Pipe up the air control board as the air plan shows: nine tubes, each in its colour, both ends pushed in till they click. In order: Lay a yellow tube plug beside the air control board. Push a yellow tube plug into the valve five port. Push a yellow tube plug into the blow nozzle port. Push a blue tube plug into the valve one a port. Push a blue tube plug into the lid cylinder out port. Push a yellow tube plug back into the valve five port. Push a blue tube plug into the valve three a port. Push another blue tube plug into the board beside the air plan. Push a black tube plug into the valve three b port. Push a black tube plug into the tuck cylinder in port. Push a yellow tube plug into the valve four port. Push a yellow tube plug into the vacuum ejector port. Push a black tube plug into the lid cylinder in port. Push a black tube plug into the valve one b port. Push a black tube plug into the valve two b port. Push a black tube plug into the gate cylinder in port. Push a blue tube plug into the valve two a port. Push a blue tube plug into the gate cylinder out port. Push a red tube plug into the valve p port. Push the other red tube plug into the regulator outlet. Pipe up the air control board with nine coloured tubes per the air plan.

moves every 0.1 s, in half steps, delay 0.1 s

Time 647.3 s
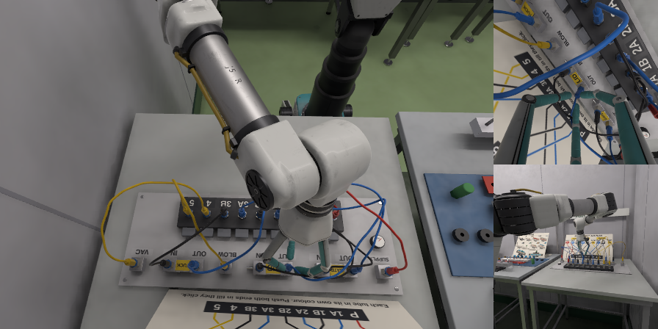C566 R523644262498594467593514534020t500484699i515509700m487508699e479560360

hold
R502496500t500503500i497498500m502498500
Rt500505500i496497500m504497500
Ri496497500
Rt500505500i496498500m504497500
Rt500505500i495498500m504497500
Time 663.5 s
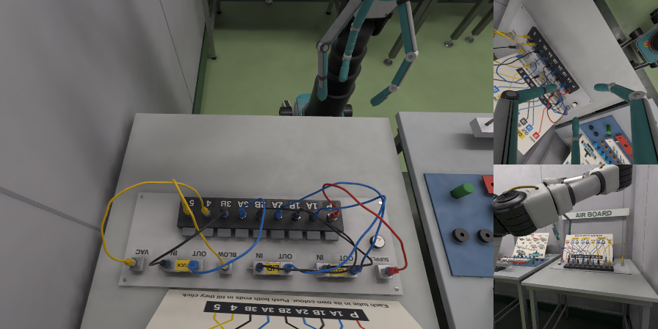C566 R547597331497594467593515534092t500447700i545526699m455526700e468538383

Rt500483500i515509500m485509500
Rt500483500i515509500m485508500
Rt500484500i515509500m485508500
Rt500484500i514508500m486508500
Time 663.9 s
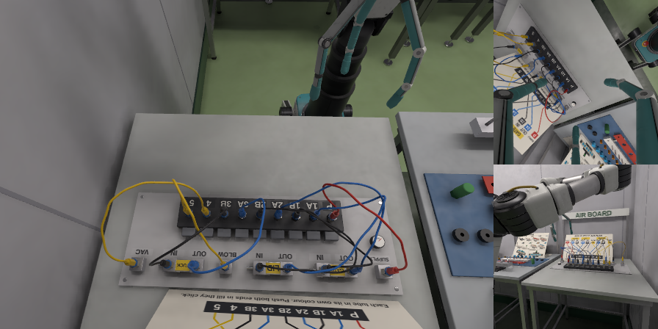C566 R548597332498594467593514534143t500421700i568539700m433539700e468537382

Rt500484500i514508500m486508500
Rt500488500i511506500m489507500
hold
Rm498501500
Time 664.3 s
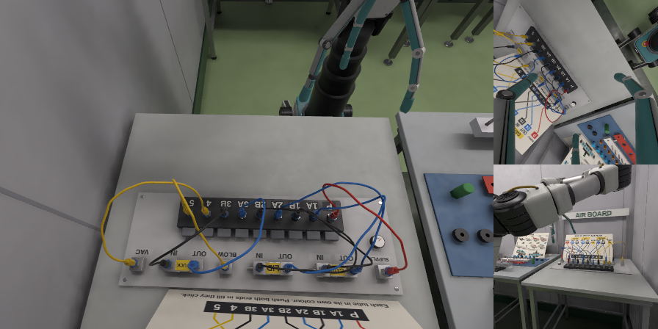C566 R548597331498594467593514534175t500405700i583548700m417548700e468537382

hold
hold
hold
hold
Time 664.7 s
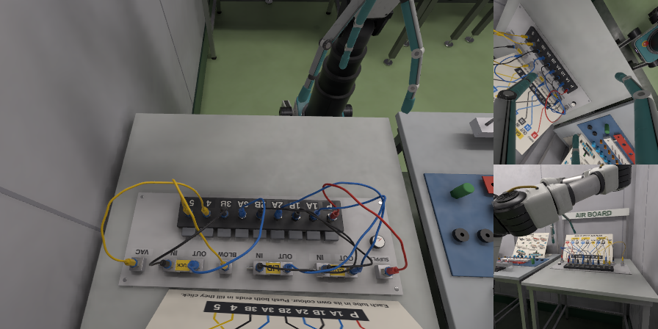C566 R548597331498594467593514534175t500404700i584548700m416548700e468537382

hold
hold
hold
hold
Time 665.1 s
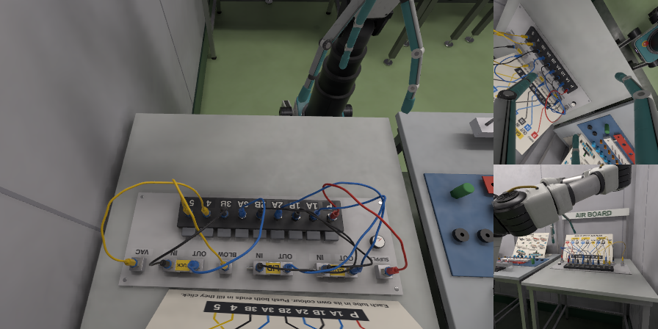C566 R548597331498594467593514534175t500404700i584548700m416548700e468537382

done
